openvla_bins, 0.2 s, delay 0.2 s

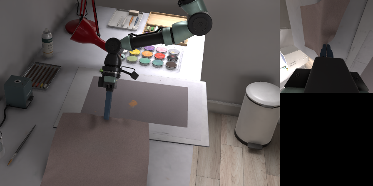R -116 80 1408, -12 99 1, 4 -1 100, 2. Camera 1044, 8 -80 -59

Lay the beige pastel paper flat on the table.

127 141 147 128 128 128 16
